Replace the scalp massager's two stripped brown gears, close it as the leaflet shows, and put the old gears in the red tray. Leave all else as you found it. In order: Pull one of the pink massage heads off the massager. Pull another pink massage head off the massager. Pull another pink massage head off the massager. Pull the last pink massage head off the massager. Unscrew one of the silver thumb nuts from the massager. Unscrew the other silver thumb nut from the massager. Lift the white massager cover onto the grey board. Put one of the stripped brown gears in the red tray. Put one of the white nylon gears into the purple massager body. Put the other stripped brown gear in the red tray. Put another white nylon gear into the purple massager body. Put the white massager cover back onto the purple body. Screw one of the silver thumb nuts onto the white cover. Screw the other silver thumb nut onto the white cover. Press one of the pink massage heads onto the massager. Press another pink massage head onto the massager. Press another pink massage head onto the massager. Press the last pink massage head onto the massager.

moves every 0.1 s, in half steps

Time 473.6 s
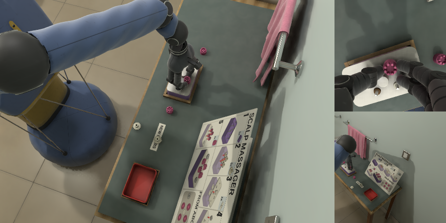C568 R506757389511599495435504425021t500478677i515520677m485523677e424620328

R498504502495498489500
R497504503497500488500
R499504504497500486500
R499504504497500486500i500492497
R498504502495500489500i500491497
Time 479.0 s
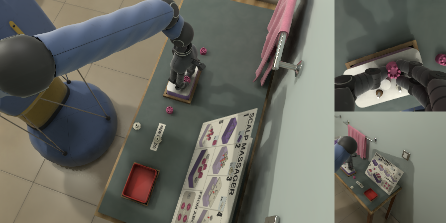C568 R508757390507600497435503424011t500487674i515519677m485522675e425623327

R497500503495500489500
R497500503497500488500e495492503
R498500502497500488500
R498500502495500489500
R498500502495500487500
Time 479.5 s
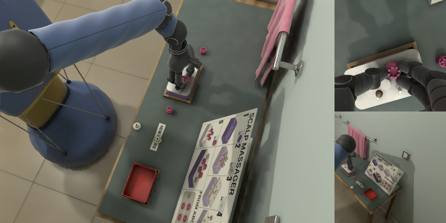C568 R507757390515599494435505424011t500487674i515519678m485521675e424620328

R498500502495500487500
hold
hold
hold
R500502502499506496500
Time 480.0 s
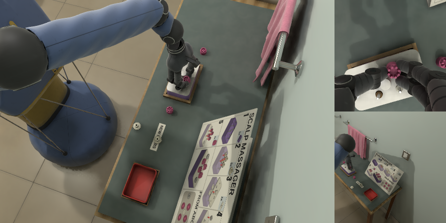C568 R507757390518598493435506424011t500487674i515519678m485521675e423619329

R500502502499510496500
R500502502499512496500
R500502502501512496500
R498504502501514496500
R498504502499514496500
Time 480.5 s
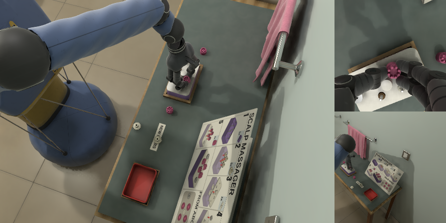C568 R508757390517598491427507432011t500487674i515519678m485521675e424620329

R498504502499512496500
R498504502499512496500
hold
hold
R497500503500500500500t500512495i500486495m500501502
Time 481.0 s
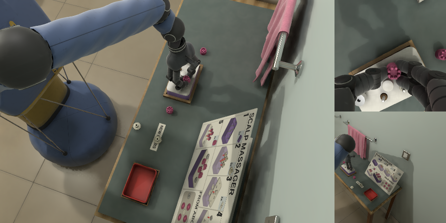C568 R508757390517598490423507436010t500488674i515518677m485521675e424620330

R497498503503498503500t500503499i500496499m500501501
R496496501506496507500t500497500i500502500m500501500
R494496501506494511500t500497500i500502500m500502500
R494496501507494513500
R496498501507494515500m500498500
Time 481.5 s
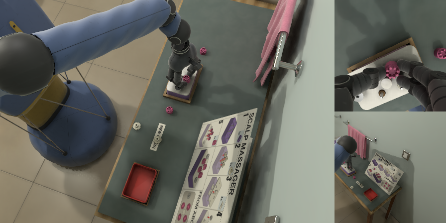C568 R507756390508600496426503433017t500483675i515521678m485523676e425622328

R496500499507494513500m500496499
R496500499506494511500m500494499
R496502499504496509500t500503499
R498504498
R498506500500500502500t500504499i500499499
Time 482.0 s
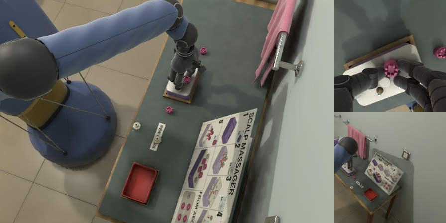C568 R507757390500600500428500430014t500482674i515520678m485517675e426624326

Rt500504499
R498506500t500504499
Rt500504499
hold
Rt500504499
Ri500499501
Rt500504499
Rt500501499i500503501m500503501
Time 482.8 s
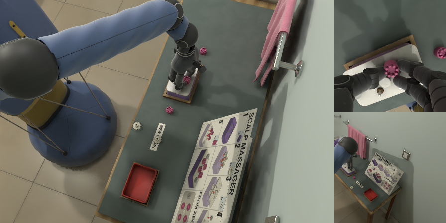C568 R507757390500600500428500430013t500483674i515520678m485517675e426625327

R496502499t500494500i500507501m500507502
R496498499t500490501i500508501m500508502
R498490500500498500500t500489502i500510501m500507502
R498484500i500511502
R496480501500498500500t500497501i500509501
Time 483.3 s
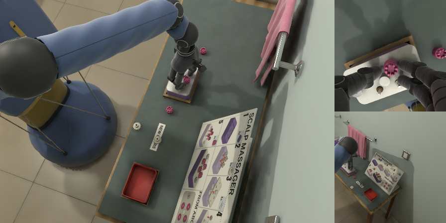C568 R507755390500600500429500429031t500472676i515526678m485525677e426624327

R498478500i500506501
R500478502500498500500i500503501m500501501
R500480502500498500500i500498500
R498484502500498500500i500496499
R498490502i500496499
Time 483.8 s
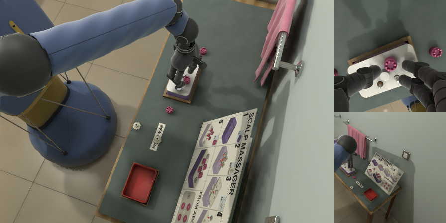C568 R506751390500600500430500428034t500472676i515530678m485527678e424621327

R498494502
hold
hold
hold
R498500500m500498499
R496504501t500506498i500495499m500494498
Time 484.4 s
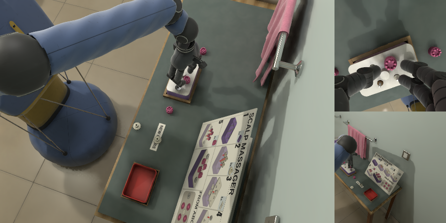C568 R506750390500600500431500428033t500472676i515527678m485526678e424621327

R497508503t500502500i500497500m500496500
R498510502t500505499i500496499m500496499
R498510502t500513496i500490497m500490497
R498508502t500500501i500499500m500499500
R498508502t500505499i500495499m500495499
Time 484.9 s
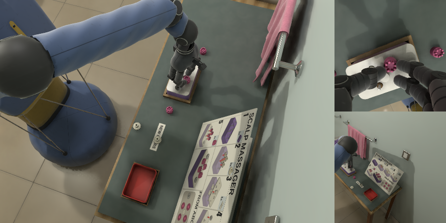C568 R506753390500600500431500428017t500480675i515521677m485518676e425622326

R498510500t500494503i500503502m500505502
R498512502
R498510502t500495502i500504502e505506503
R498508502t500497501
R500502502t500499500i500501500
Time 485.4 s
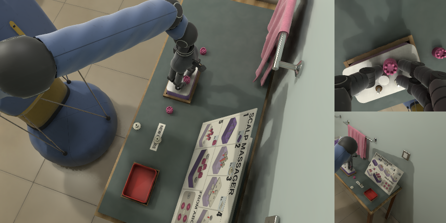C568 R506756390500600500431500428025t500475677i515523678m485522678e425623327

Rt500500499
hold
Rt500501500
hold
R498500502
R498502500i500500501
R498504500
R498506502
R498506502i500502501
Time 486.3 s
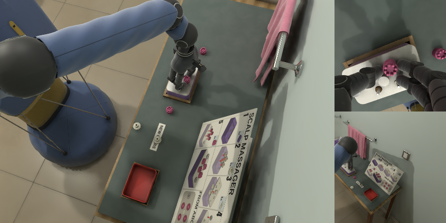C568 R506756390500600500431500428024t500476677i515521678m485522678e426624327

hold
hold
Rt500514499i500501500
Rt500524490
Rt500526487i500486496
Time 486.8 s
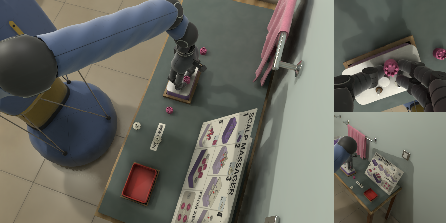C568 R507756390500600500431500428019t500481677i515523678m485522678e426624328

Ri500481493
Rt500520490
Rt500519491i499479493
Ri499480493
Rt500519491i499480493
Ri499480493
Ri498480493
Ri498480493
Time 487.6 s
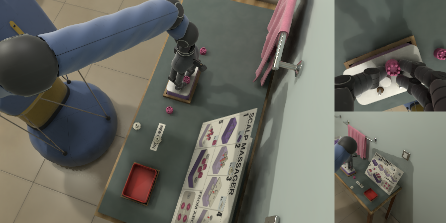C568 R507757390500600499431499428017t500484675i515524678m485522678e426624328

hold
hold
R496504499
R496504501
R500502500
R500504500
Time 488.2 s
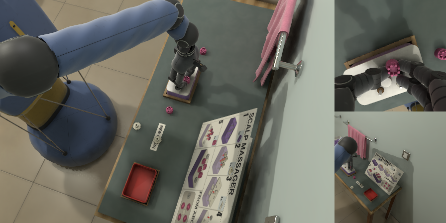C568 R507757390500600500431500428012t500488673i515521677m485522678e426624328

hold
hold
Rt500515493
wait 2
R498502500499500496500
R498502500496500493500
R496502501496500491500
R496502501496500491500
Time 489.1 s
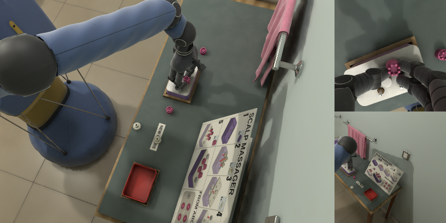C568 R507757391504600498431501428012t500488673i515522678m485522677e426623328

R498502500496500491500
R498502500495500489500
R496502501495500489500
R496502501495500489500
R498502500495500489500
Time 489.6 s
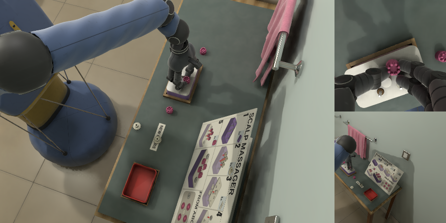C568 R507757391511599495431504428012t500488673i515522678m485522676e424621328

R498502500495500489500
R498502500495500489500
R496502501495502489500
R498502500495502487500
R498502500495500489500
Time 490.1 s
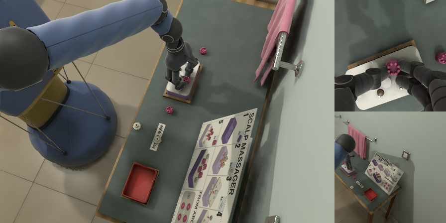C568 R506756391519598491431507428011t500488674i515522678m485521676e423619329

R498502500496500493500
hold
hold
R500502502495500495500
R500502502491500496500
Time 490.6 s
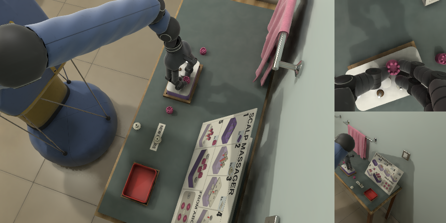C568 R506756391521597489432507427011t500488674i515522678m485520675e423618331

R498504502491500498500
R498504502491500498500
R498504502489500498500
R498504502489500498500
R500504502489500498500
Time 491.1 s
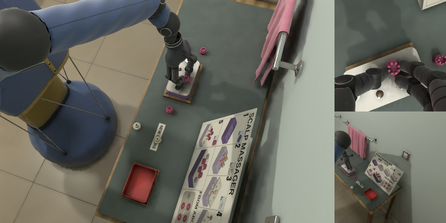C568 R506756391520596482432500427010t500488673i515522678m485519675e424617339

R500504502491500496500
hold
hold
R498504500498500498500
hold
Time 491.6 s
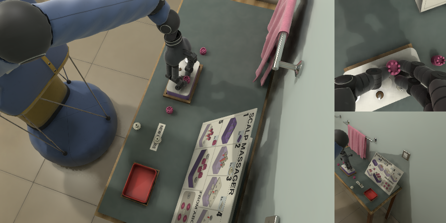C568 R506756391520596478432498427010t500489673i515523678m485519675e424617342

hold
R498502500
hold
R498500500
R498498500
R498496500
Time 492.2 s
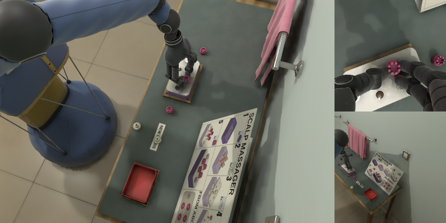C568 R506756391520595478432498427010t500489673i515523678m485519676e424617343

R498494500
R498492500
R500490500
R500490500m500502501
R498490500m500501500
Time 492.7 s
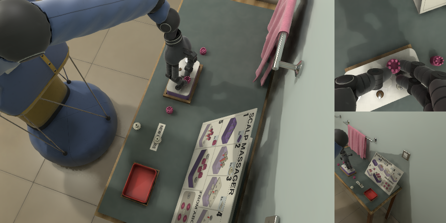C568 R507755391521595478432498427007t500492671i515523678m485522678e423616343

Rt500510495
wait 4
Rt500505498i500491497
Rt500500499i500500501
Rt500498500i500502500m500502500
Rt500497500i500503500m500503500
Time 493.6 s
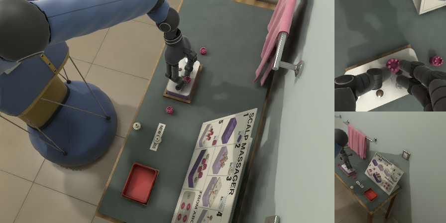C568 R507755391521595478432498427009t500491672i515523679m485522677e423616343

Rt500497500i500503499m500505500
Rt500488502i500506500m500507500
Rt500482504i500505500m500504501
Rt500484504i500501500m500501501
Rt500492502m500499500
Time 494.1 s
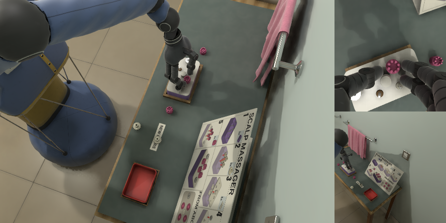C568 R507755391521595478432498427033t500473676i515529678m485529678e423616343

Ri500499500
R498498500502500502500
R500498498505500503500
R501496496508500507500e502506481
R503496495511500512500
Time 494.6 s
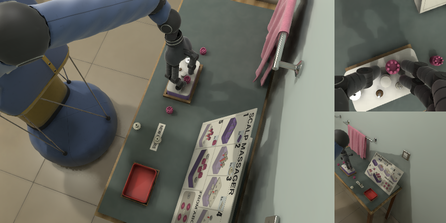C568 R507755391520596480432499427034t500471676i515528678m485528678e423616340

R505496493516500515500
R505496493518500515500
R505496493518500515500
R505496495516500515500
R505496495513500513500t500499501
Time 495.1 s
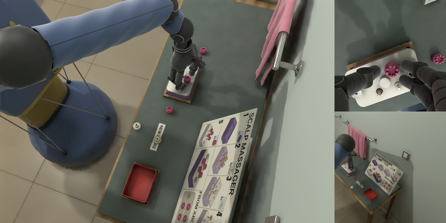C568 R508754389505600495432500427034t500471676i515528678m485528678e425621330

R502496498510500510500
R500498498508500507500
hold
hold
hold
Rt500502499i500499500
